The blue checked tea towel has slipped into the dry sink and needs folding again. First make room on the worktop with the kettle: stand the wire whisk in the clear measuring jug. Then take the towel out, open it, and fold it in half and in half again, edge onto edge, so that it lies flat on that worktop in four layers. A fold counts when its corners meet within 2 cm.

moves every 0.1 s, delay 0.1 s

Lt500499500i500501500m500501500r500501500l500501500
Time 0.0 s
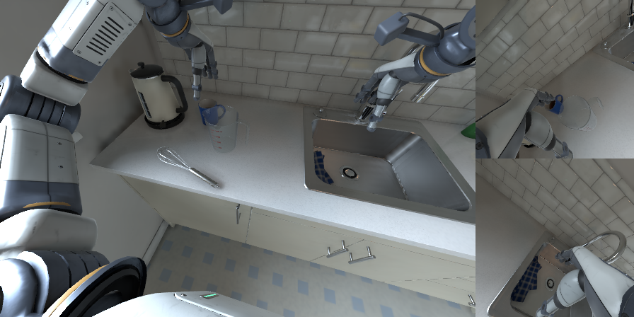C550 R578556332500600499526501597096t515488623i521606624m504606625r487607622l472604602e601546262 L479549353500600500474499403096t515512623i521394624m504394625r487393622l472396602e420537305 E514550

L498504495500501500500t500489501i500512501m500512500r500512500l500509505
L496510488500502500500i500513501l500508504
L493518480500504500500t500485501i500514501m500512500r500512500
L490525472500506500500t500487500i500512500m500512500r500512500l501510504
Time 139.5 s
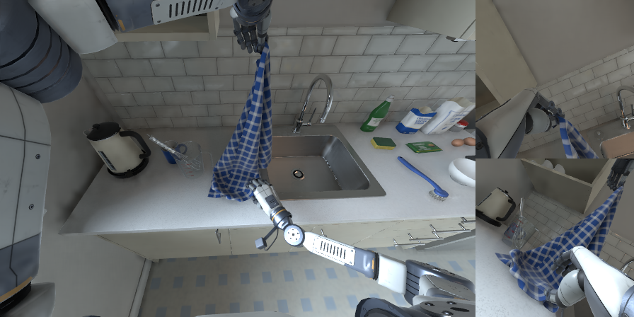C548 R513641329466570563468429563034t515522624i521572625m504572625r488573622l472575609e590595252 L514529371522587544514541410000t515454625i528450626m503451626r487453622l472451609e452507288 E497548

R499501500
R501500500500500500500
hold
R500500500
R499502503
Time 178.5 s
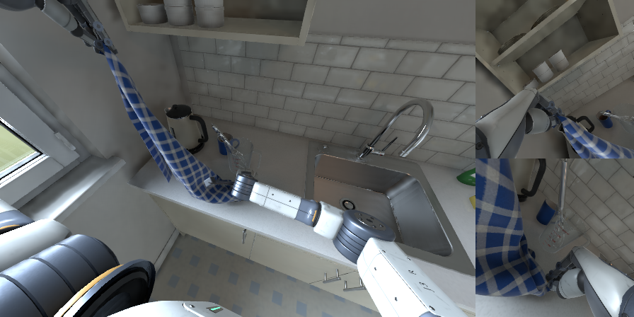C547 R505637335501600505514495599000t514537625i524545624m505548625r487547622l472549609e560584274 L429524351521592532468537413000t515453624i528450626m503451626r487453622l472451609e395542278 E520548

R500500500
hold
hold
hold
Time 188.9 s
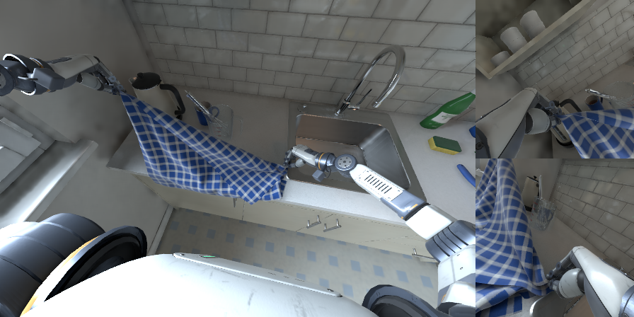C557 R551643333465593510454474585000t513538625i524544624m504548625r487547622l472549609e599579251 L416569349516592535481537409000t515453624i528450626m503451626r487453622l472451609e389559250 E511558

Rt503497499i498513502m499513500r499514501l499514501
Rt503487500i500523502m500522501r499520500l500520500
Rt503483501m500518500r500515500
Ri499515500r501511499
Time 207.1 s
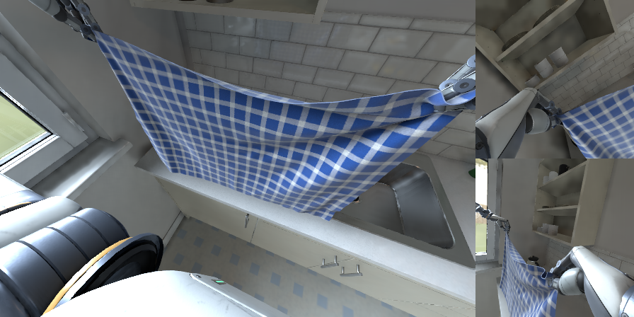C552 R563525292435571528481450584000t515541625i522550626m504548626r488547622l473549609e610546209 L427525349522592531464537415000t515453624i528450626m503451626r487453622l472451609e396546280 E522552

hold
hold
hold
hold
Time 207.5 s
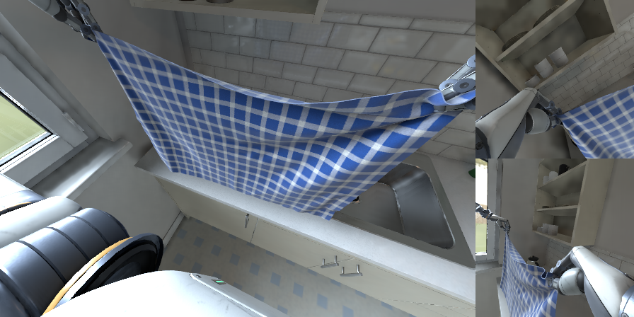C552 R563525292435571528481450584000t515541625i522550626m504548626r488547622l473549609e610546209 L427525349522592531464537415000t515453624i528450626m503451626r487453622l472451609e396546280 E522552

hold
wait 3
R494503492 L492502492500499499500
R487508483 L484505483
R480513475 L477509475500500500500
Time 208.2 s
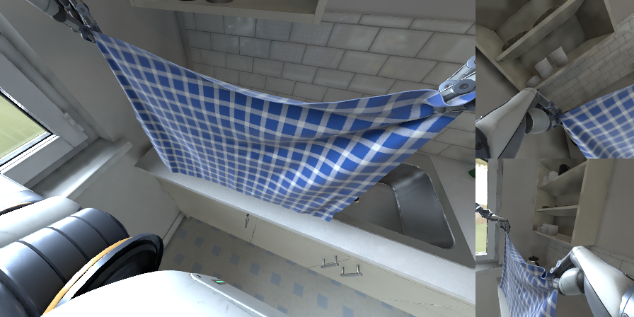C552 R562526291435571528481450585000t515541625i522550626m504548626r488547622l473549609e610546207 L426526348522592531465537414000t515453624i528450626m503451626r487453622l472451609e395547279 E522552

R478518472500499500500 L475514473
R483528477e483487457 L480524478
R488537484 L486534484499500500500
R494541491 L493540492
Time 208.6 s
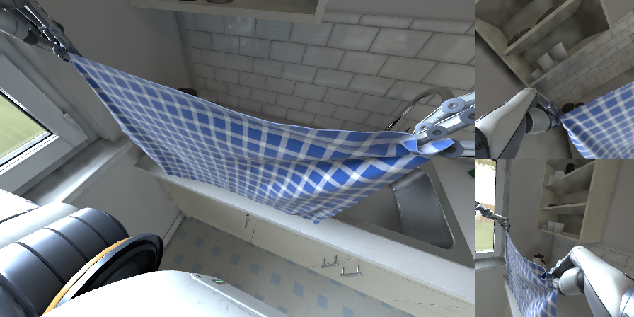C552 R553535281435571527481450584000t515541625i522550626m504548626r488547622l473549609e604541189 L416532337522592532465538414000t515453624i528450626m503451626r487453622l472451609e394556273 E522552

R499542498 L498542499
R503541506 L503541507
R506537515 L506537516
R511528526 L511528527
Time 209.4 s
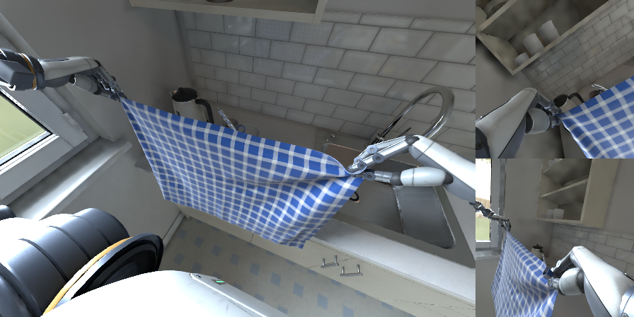C552 R558562293435571527481450585000t515541625i522550626m504548626r488547622l473549609e607546196 L420559350523593530465537414000t515453624i528450626m503451626r487453622l472451609e395567265 E522552

R513507531 L512506532
R512507529 L512506531
R512507529 L512506530
R510506526 L510505526
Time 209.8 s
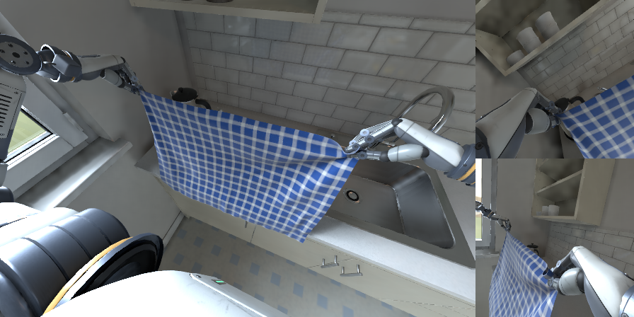C552 R564565307435571527481450585000t515541625i522550626m504548626r488547622l473549609e610552210 L426563364523593530465537414000t515453624i528450626m503451626r487453622l472451609e394559272 E522552

R508505521 L508504521
R505503512500500500500 L505502513
hold
hold
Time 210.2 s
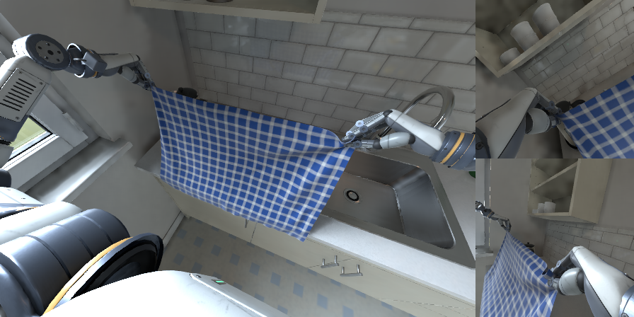C552 R567568316434571526481450585000t515541625i522550626m504548626r488547622l473549609e610555219 L430565373523593530465537414000t515453624i528450626m503451626r487453622l472451609e395553277 E522552

hold
L500499500
hold
L500499500
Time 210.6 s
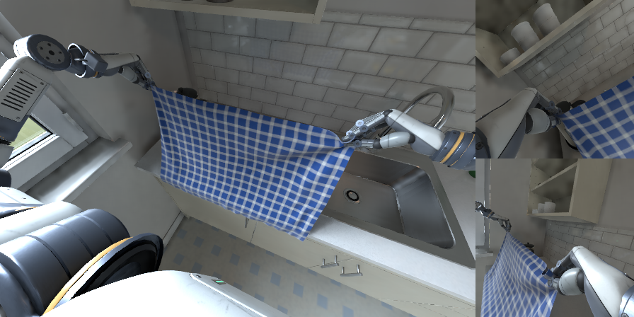C552 R567568316435571527481450585000t515541625i522550626m504548626r488547622l473549609e610555219 L430565373523592531465537414000t515453624i528450626m503451626r487453622l472451609e395553277 E522552

hold
L501499500
hold
hold
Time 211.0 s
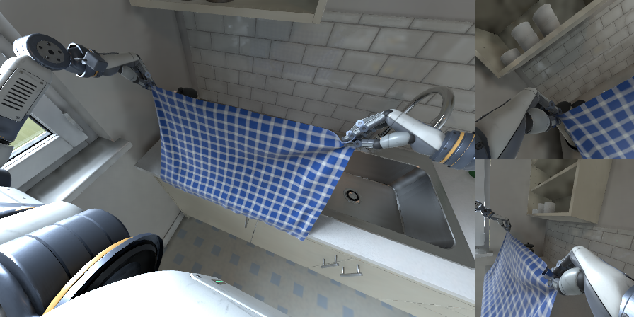C552 R567568316435571527481450585000t515541625i522550626m504548626r488547622l473549609e610555219 L430565373523592531465537414000t515453624i528450626m503451626r487453622l472451609e395553277 E522552

hold
hold
hold
hold
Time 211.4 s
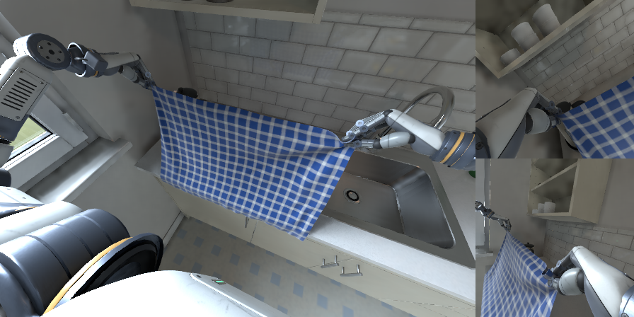C552 R567568316435571527481450585000t515541625i522550626m504548626r488547622l473549609e610555219 L430565373523592531465537414000t515453624i528450626m503451626r487453622l472451609e395553277 E522552

hold
hold
hold
hold
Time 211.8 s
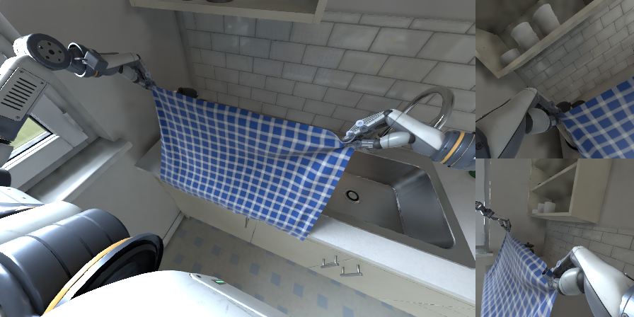C552 R567568316435571527481450585000t515541625i522550626m504548626r488547622l473549609e610555219 L430565373523592531465537414000t515453624i528450626m503451626r487453622l472451609e395553277 E522552

hold
R501499500 L500499501
R502495503 L501494504
R503491507 L502490507
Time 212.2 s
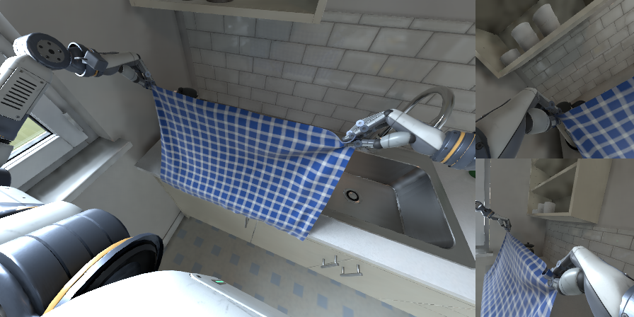C552 R567567317435571527481450585000t515541625i522550626m504548626r488547622l473549609e610555219 L430564373523592531465537414000t515453624i528450626m503451626r487453622l472451609e395552277 E522552

R504492509 L503490509501500501500
R503495510 L503494510
R503504508 L503503508
R503513506e499503505 L502512506
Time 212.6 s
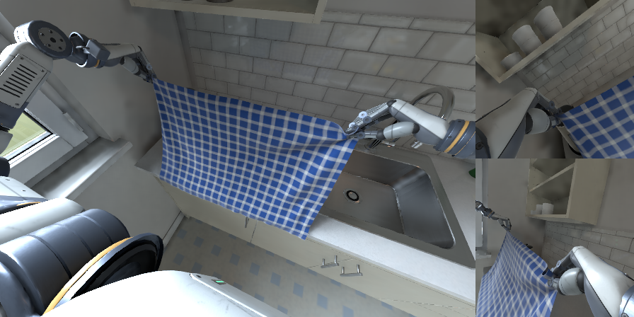C552 R569564320434571527481450584000t515541625i522550626m504548626r488547622l473549609e610555223 L431561377522592531465538414000t515453624i528450626m503451626r487453622l472451609e396548281 E522552

R503516505500501500500e499504504 L502516505
R502514505e499504504 L502514505
R501508503e500501501 L501508503
hold
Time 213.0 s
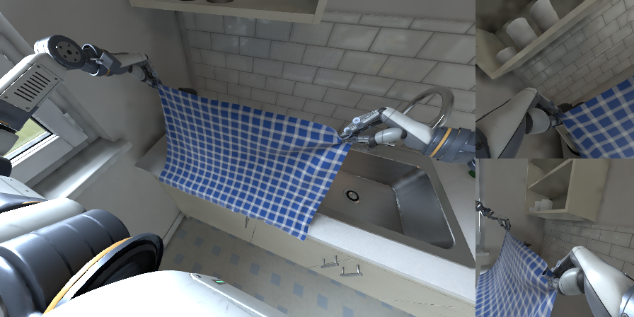C552 R570571323435571527481450585000t515541625i522550626m504548626r488547622l473549609e610557224 L432567379522592531465537414000t515453624i528450626m503451626r487453622l472451609e396548281 E522552

hold
hold
R500500500
hold
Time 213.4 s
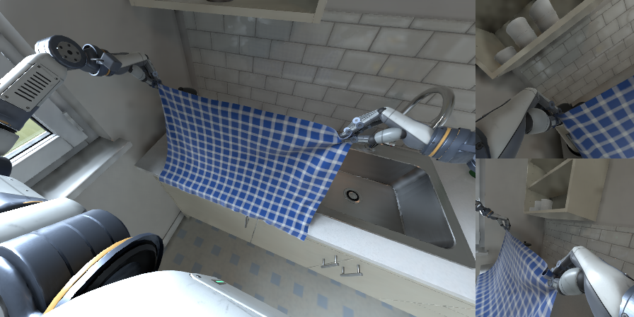C552 R570571323435571527481450585000t515541625i522550626m504548626r488547622l473549609e610557225 L432567380522592531465538414000t515453624i528450626m503451626r487453622l472451609e396548281 E522552

hold
hold
hold
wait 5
R503500506 L503500507
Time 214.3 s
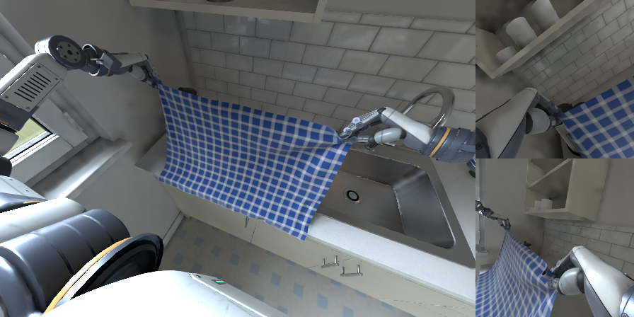C552 R570571323435571527481450585000t515541625i522550626m504548626r488547622l473549609e610557225 L432567379522592531465538414000t515453624i528450626m503451626r487453622l472451609e396548281 E522552

R505501513 L506501513
R506506515 L507506515
R505512513 L506512513500500499500
R503519509 L504520509
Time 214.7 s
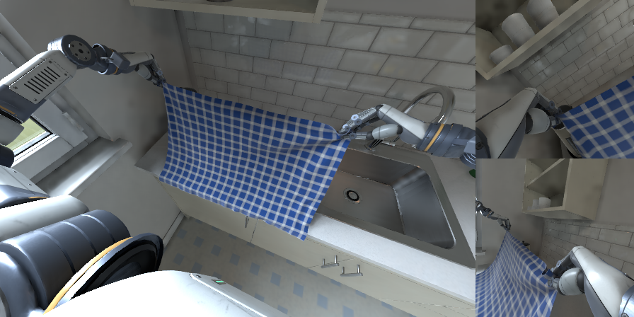C552 R572573328435571527481450585000t515541625i522550626m504548626r488547622l473549609e609558229 L435569384522592531465537414000t515453624i528450626m503451626r487453622l472451609e398544285 E522552

R502525505501500500500 L502526505
R501529504 L501529504
R501529504 L501529504
R502528503 L501528504
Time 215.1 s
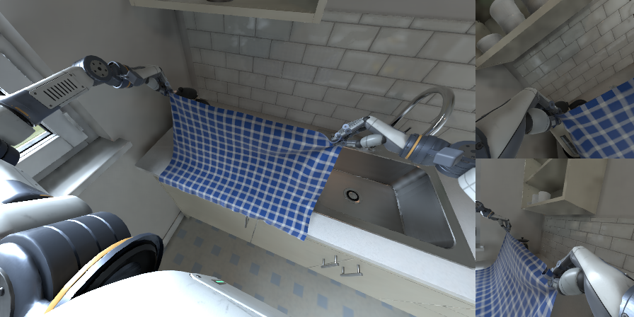C552 R573584330435570527481450584000t515541625i522550626m504548626r488547622l473549609e607563232 L436580387523592531465538414000t515453624i528450626m503451626r487453622l472451609e399544287 E522552

R502527503 L501528503
R501524503 L501525503
R500520503 L501519503
R501511501 L501511501
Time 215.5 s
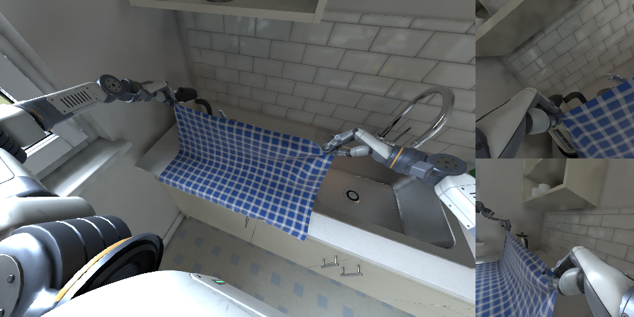C552 R573595332435571527481450584000t515541625i522550626m504548626r488547622l473549609e605569234 L436592388523592531465538414000t515453624i528450626m503451626r487453622l472451609e401544289 E522552

R501503500 L500503500
hold
hold
hold
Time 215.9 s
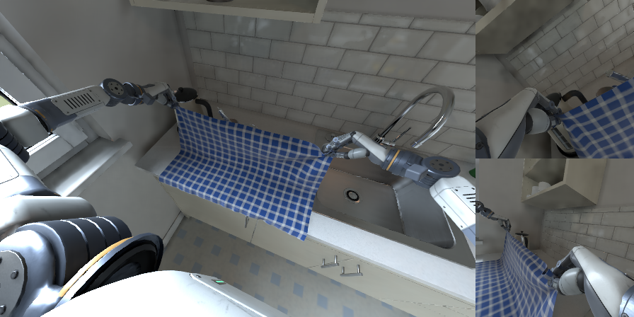C552 R574597332435571528481450584000t515541625i522550626m504548626r488547622l473549609e604571234 L436593389523592531465538414000t515453624i528450626m503451626r487453622l472451609e401544290 E522552

hold
hold
hold
hold
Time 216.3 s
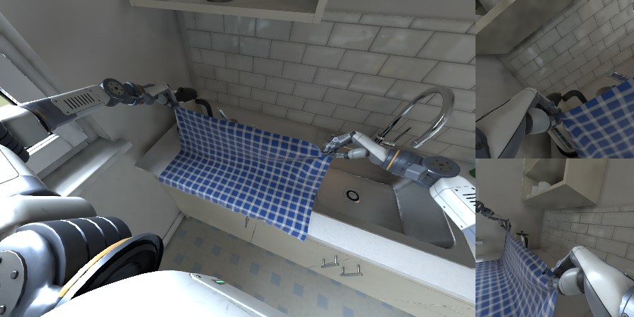C552 R574597332435571527481450584000t515541625i522550626m504548626r488547622l473549609e604571234 L436593389523592531465538414000t515453624i528450626m503451626r487453622l472451609e401544290 E522552

hold
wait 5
R498505495501498499500 L498507493501500501500
R496512489503497498500 L495514485502500502500
R494516484504496497500 L492520479502499502500
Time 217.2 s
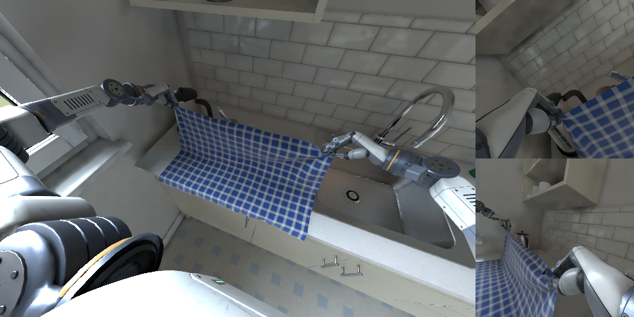C552 R573598330435571527479449583000t515541625i522550626m504548626r488547622l473549609e604572232 L436596386522592532465538415000t515453624i528450626m503451626r487453622l472451609e399546287 E522552

R493518482504495497500e496513488 L490522476503498502500
R493520482504495497500 L490524475503498502500
R493522481505495497500 L490525475503499503500e491505480
R493521481505495497500 L491525476503499503500
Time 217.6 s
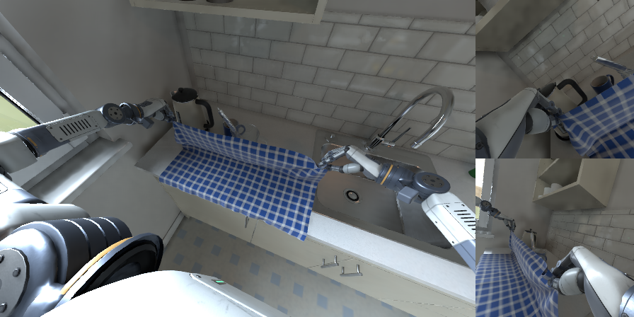C552 R570607323437573527471445578000t515541625i522550626m504548626r488547622l473549609e603578227 L431606376518591537465541416000t515453624i528450626m503451626r487453622l472451609e395550278 E522552

R493521480504495497500 L490524476503498503500
R492522480504494496500 L490524476503498503500
R492523480505494496500e494514487 L490525476503499503500
R493522481505495497500 L492523479503499502500
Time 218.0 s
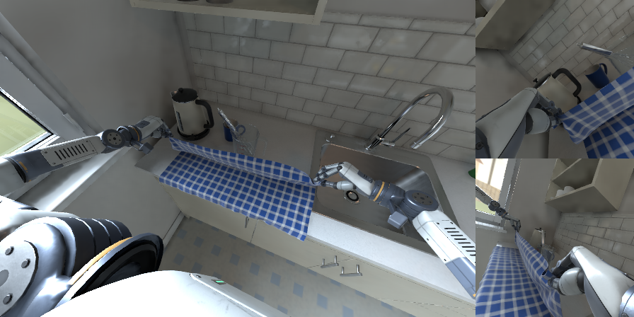C552 R567616315438574527463442572000t514541625i522550626m504548626r488547622l473549609e602580223 L427615367513590541466543417000t515453624i528449626m503451626r487453622l472451609e393552271 E522552

R494520482504496497500 L493522481502498502500e499515482
R494520482504495497500 L493522481502498502500e499497495
R493523481505495497500 L493524479503499502500e499483509
R492525479505495496500 L493526478504500502500e501479520
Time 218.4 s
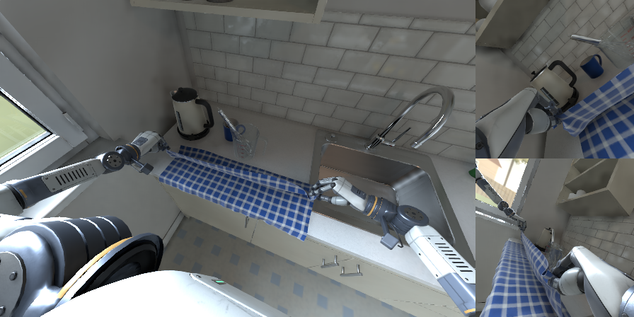C552 R564626306440575528453439564000t514541625i522550626m504548626r488547622l473549609e598586217 L423626357508588546466546418000t515453624i528450626m503451626r487453622l472451609e392555265 E522552

R491526478505494496500 L492527478503499503500
R492524480505494496500 L492524480503498503500
R493521483504495497500 L493521483503498503500
R496514488502497498500 L495515489
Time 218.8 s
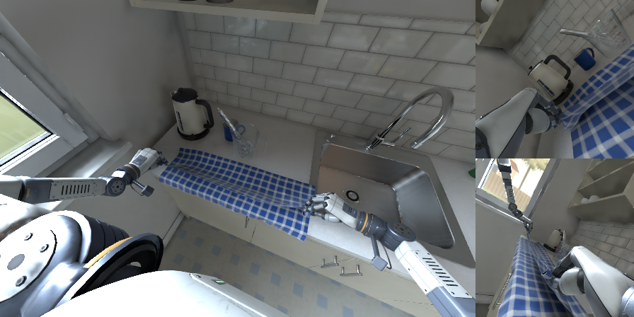C552 R560636298442576529446437556000t514541625i522550626m504548626r488547622l473549609e596588214 L420636349505586550466549420000t515453624i528450626m503451626r487453622l472451609e393550274 E522552

hold
R500501499 L500501499
R500500500
hold
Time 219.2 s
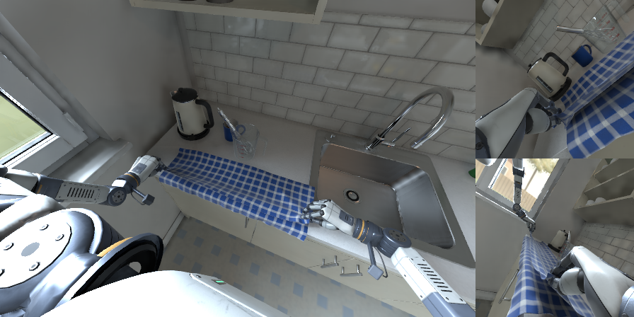C552 R559640295443577529443437553000t514542625i522550626m504548626r488547622l473549609e595590213 L418640346503586552466550420000t515453624i528450626m503451626r487453622l472451609e395550279 E522552

hold
hold
L499500501
R500500500501500500500
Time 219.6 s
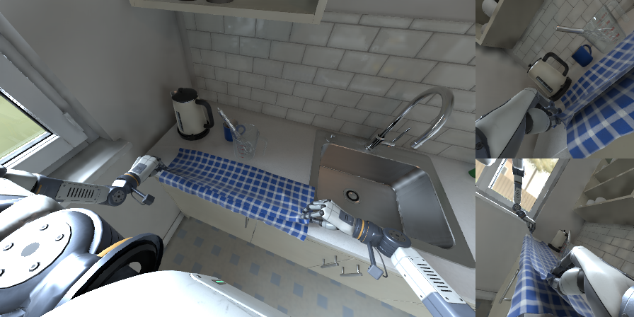C552 R559640294443577529443437553000t514542625i522550626m504548626r488547622l473549609e595590213 L418640346503586552466549420000t515453624i528450626m503451626r487453622l472451609e395550278 E522552

hold
hold
hold
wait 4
R499503496 L498505496501500500500
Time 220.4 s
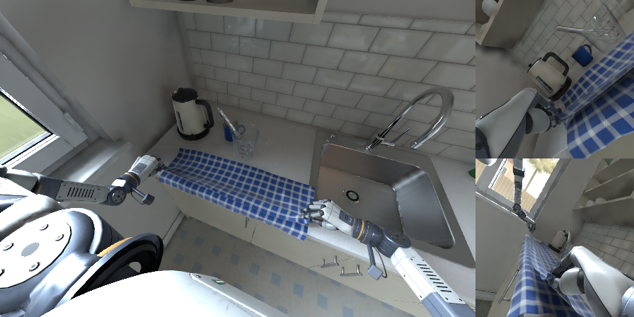C552 R559640295443576529443437553000t514542625i522550626m504548626r488547622l473549609e595590213 L418640346503586551466549420000t515453624i528450626m503451626r487453622l472451609e395550278 E522552

R497507492 L496510492
R496510490 L496512491
R496510490 L496512491500499500500
R497510490 L495512490e505507507
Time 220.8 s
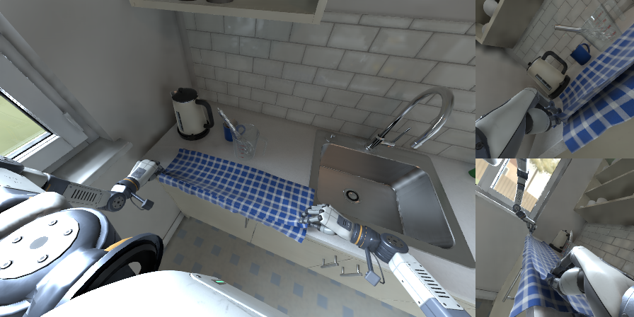C552 R558643291443576529443437553000t514542625i522550626m504548626r488547622l473549609e594591211 L417644343503585552466550420000t515453624i528449626m503451626r487453622l472451609e397552282 E522552

R497510490500501499500 L496512490e504509505
R496509490 L496511491e504509505
R497508491 L496510492e504509505
R498506494 L498507495e502506502
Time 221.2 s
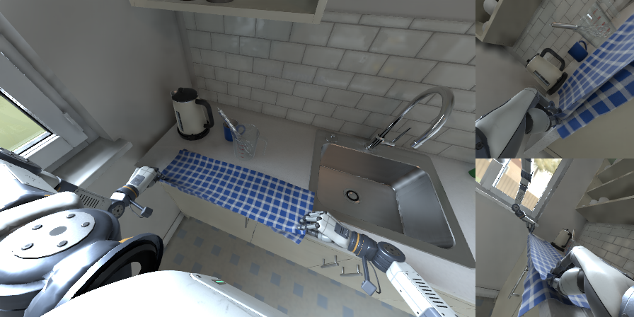C552 R556647287444577530443437553000t514542625i522550626m504548626r488547622l473549609e593591208 L415649339503585552467550420000t515453624i528449626m503451626r487453622l472451609e399555285 E522552

hold
hold
hold
hold
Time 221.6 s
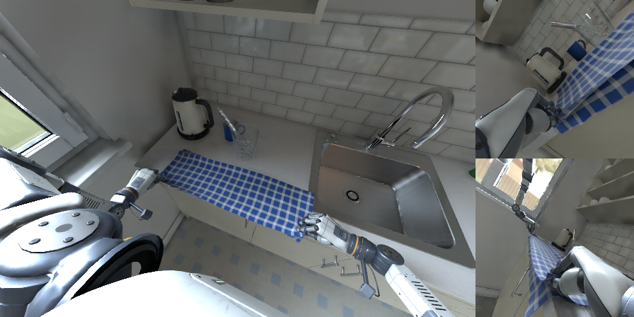C552 R556648286444577530443437553000t514542625i522550626m504548626r488547622l473549609e592592207 L414650338503585552467550420000t515453624i528449626m503451626r487453622l472451609e399556286 E522552

hold
hold
hold
hold
